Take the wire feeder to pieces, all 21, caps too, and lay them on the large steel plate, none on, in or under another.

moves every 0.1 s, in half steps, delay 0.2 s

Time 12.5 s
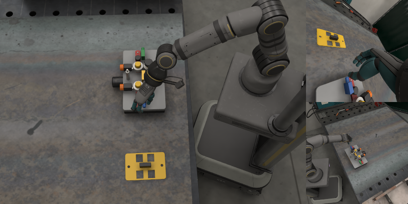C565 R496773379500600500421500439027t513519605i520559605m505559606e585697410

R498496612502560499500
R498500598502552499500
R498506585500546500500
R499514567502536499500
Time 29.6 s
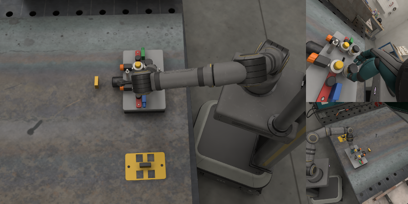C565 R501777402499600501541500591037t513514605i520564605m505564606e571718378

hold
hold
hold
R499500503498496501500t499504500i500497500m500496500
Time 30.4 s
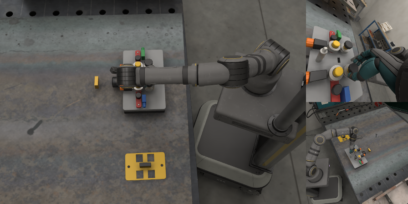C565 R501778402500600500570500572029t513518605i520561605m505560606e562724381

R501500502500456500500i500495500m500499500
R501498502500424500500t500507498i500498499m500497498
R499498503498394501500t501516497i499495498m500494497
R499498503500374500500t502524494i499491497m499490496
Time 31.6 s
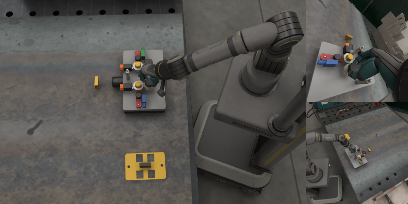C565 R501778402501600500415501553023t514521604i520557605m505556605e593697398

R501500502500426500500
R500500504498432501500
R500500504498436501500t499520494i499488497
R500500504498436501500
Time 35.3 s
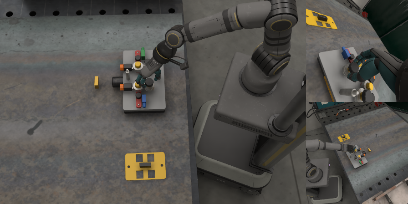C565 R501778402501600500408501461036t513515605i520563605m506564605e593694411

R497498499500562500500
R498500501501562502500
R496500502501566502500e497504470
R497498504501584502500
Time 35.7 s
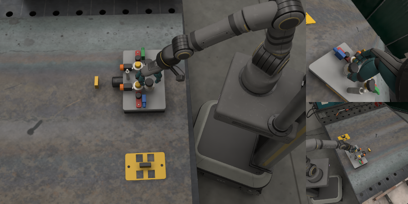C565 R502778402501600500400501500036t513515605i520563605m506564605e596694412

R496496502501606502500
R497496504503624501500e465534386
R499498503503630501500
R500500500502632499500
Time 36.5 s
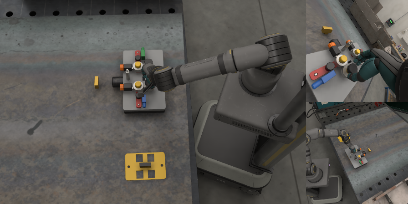C565 R501777402499600500476499597036t513515605i520563605m506564605e584706383

R501504502497628499500
R501502502499594498500
hold
R501500502497514499500
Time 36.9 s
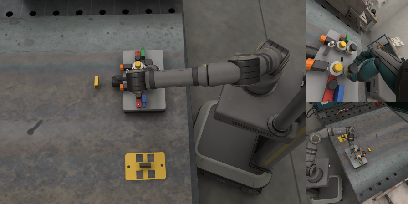C565 R501777402499600501555500583036t513515605i520563605m506564605e567720379

hold
hold
hold
hold
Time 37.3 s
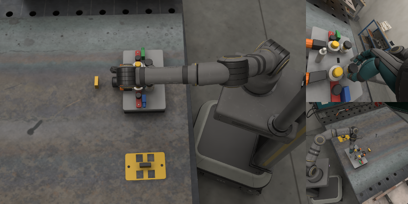C565 R501777402500600501572500570036t513515605i520563605m506564605e562724381

R501500502500498500500t500505500i500495500m500495500
R501500502500494500500t500506500
R501498502500490500500i500495500m500495500
R501498502500486500500t500502500i500495500m500495500
R501498502500474500500t500499500i500495500m500495500
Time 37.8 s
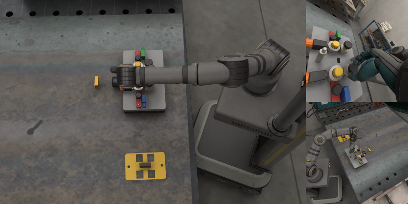C565 R501777402500600500571500571030t513518605i520560605m506560605e562723381

R501498502500454500500t500502500i500499500m500499500
R499498503500422500500t500511498i499496499m500497499
R498498501500394500500t501519495i499493498m499494497
R499498503500376500500t501523493i499489497m499490496
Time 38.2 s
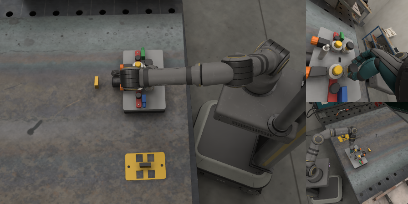C565 R501777402500600500558500581027t513517605i520557606m506557606e566721380

R501498502500370500500e597422531
R502498504500370500500t501522493i498488497m500489496
R502498504500370500500i498489497
R499498503500370500500
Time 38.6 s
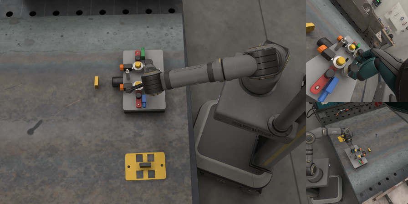C565 R501777402500600500490500600023t513520605i520556605m505557605e581708381

R501500502500374500500
R501500502498388501500
R501500502497406499500
R501500502497418499500
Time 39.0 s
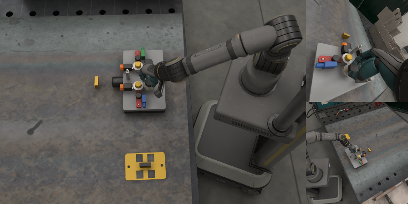C565 R501777402500600501420500560023t514521605i520556606m505556605e593697398

R502500504500426500500
R502500504500432500500
R500500504500436500500
R500500504499438498500
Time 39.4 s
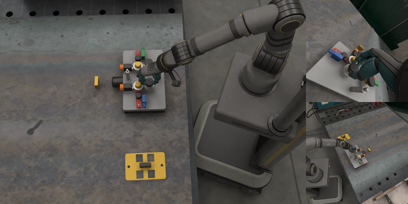C565 R501777402501600500400501508023t513521604i520557606m505557605e596694411

R500500504497430499500
R499500503497416499500
R499498503496402500500t499521493i498487496
R499498503497390499500
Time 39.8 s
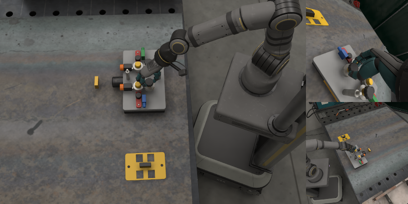C565 R501777402501600501405501467023t514522604i520557606m505557605e594694411

R499498503497378499500
R499500503497372499500
R499500503497370499500
R499500503497370499500
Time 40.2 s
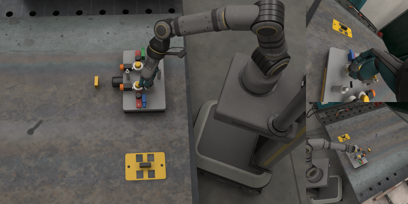C565 R501777402500600502446501416023t513521604i520557605m505557605e582698408

R499500503498370496500e407572496
R499500503498370496500
R499500503498376496500
R499500503499414498500
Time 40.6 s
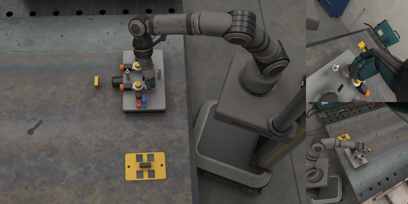C565 R501777402499600501525501403023t513521604i520557605m505557605e565709408

hold
hold
hold
R501498502499504498500t500516496i499491498m500491497
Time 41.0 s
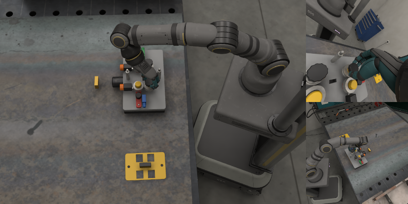C565 R501777402499600500574501433023t513521604i520557605m505557605e556718407

R501498502499510498500t500506499i499497499m500497499
R501498502500528500500t500499500i500501500m500501500
R499498503500550500500t500499500i500502500
R499500503500582500500t501499500i500502500m500502500e538458502
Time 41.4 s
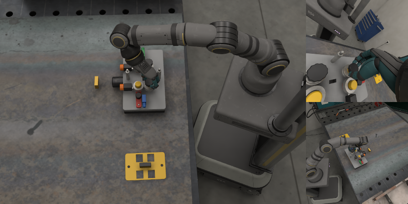C565 R501777402500600500573500432024t512520605i521557605m505557605e556718407

R499500503500608500500t501498500i500502500m500502500
R500498500500624500500t501494500i499505500m500505500
R501496502498630501500t500495500m500505500
R501498502499630503500t500497500m500503500
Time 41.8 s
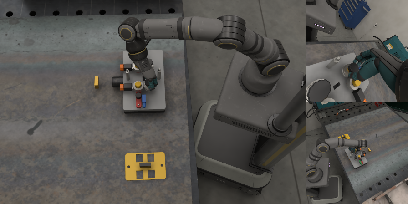C565 R501778402500600501536500407028t512519605i521560606m505560606e562711408

R501498502501630502500i500501500
R503500501500630500500
R502498504500626500500t500501500m501499500
R502498504500606500500
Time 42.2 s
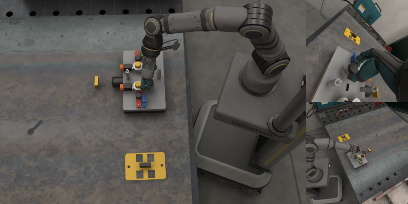C565 R501777402500600500455500411037t513514605i520564606m505564606e579699409

R499498503501584502500
R498498501503570501500
R497498499501566502500
R497498499500564500500
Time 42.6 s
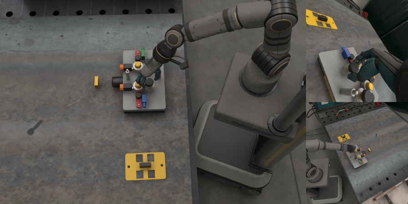C565 R501777402501600500408501460036t513515605i520564606m506563606e593695412

R497498499500564500500
R498500501500562500500
R496500502501564502500e496502473
R497500504501584502500
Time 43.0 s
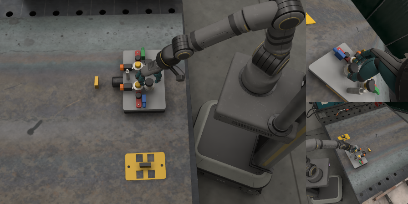C565 R501777402501600500400501500036t513515605i520564606m506563606e596694412

R497498504503606501500e477518416
R497496504503624501500
R499496503503630501500
R500498500501632502500
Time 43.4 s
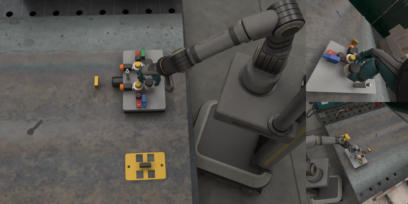C565 R501778402501600499412501548036t513515605i520564606m506563606e594695404

R502502499500632500500
R500504500499632498500
R501504502499632498500
R501504502499632498500
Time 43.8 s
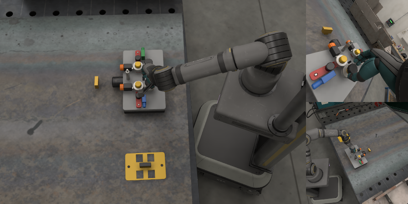C565 R501777402499600500476500597036t513515605i520564606m506563606e584705385

R501504502497628499500
R501504502497592499500
R501502502496548497500
hold
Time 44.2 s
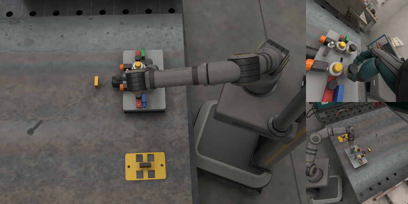C565 R501777402499600501555500583036t513515605i520564606m506563606e567720380

hold
hold
R499500503500498500500t500505500i500494500m500495500
R501498502500494500500m500494500
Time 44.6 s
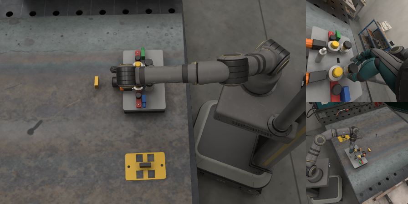C565 R501777402500600500572500570036t513515605i520564606m506563606e562723382

R501498502500490500500t500505500i500494500m500494500
R501498502500486500500t500505500i500494500m500494500
R501500502500474500500t500500499i500493500m500499500
R499500503500454500500t500502499i500498499m500498499
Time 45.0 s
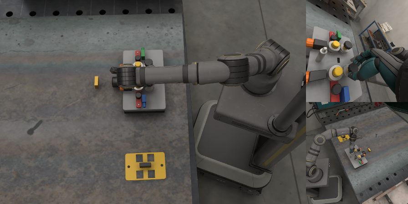C565 R501777402500600500569500572027t513519605i520559606m506559606e563723382

R501500502498422501500t500510497i499495498m499494497
R499498503498394501500t501519495i498492497m499490496
R501498502500376500500t501524493i498489497m499489496e596424507
R501498502500370500500
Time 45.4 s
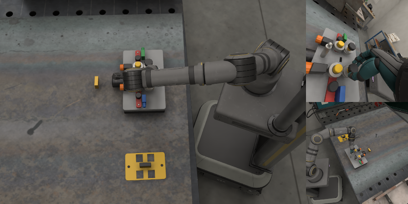C565 R501777402500600500548500588026t513519604i520557606m506558606e568718380

R501498502500368500500
R501498502500368500500
R502498504500368500500t500522493
R504498503500372500500
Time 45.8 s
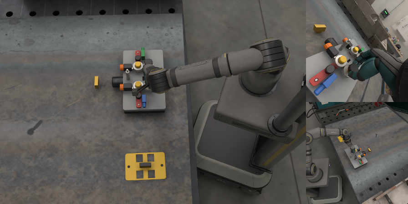C565 R501777402500600500471501596023t514520604i520556605m505557605e585704385

R504500503498388501500
R504500503498404501500
R504500503500416500500
R502500504500424500500
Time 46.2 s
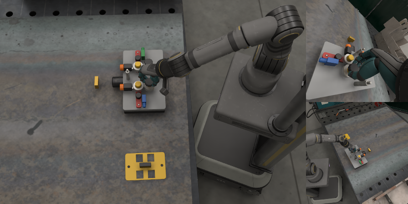C565 R501777402501600500411501546023t514521604i520556606m505557605e594695404

R502500504500430500500
R501500506500434500500t499520494m500488496
R500500504500436500500
R500500504498428501500
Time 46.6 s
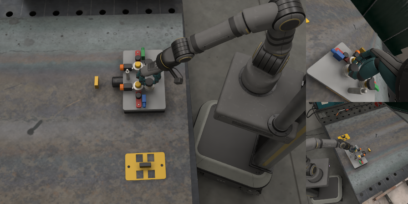C565 R501777402501600500400501498023t514521604i520557606m505557605e596694411

R500500504497416499500
R500498504498402501500
R500498504498388501500e423528477
R500498504498378501500
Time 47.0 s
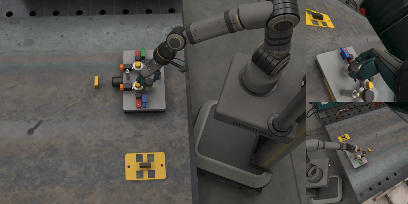C565 R501777402501600501411501455023t514521604i520557606m505557606e592695411

R497500504497372499500
R497500504497370499500t498521493
R499500503497368499500
R499500503497368499500e409570499
